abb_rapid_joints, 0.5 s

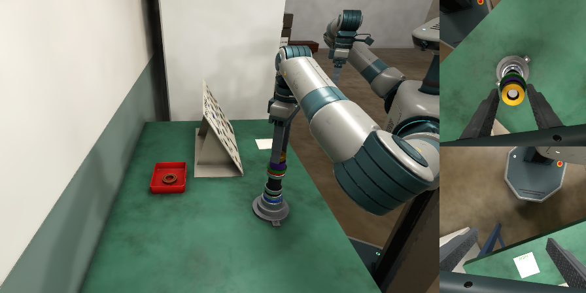R joints 118 38 -68 130 -47 103 -78, 339 -155 273, 0 0 -100, 0 100 0, 128. L joints 131 65 -102 123 118 -102 55, 431 353 218, 0 0 -100, 7 100 0, 52. Torso joints 605. Base. Camera 321 998 616, 36 -78 -51, -90 -43 1
T_ROB_R: MoveAbsJ [117.9,37.7,-67.8,130.4,-46.7,102.5,-77.8], vmax, fine, tool0;
T_ROB_R: g_MoveTo 128.0;
T_ROB_L: MoveAbsJ [130.7,65.1,-101.6,122.5,117.8,-102.4,54.5], vmax, fine, tool0;
T_ROB_L: g_MoveTo 52.3;
Set_torso [604.9];
Set_base [0.0,0.0,0.0];

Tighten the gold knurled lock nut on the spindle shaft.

T_ROB_L: MoveAbsJ [137.6,64.3,-110.2,122.5,118.9,-99.0,127.1], vmax, fine, tool0;
Set_base [-0.2,0.0,0.0];
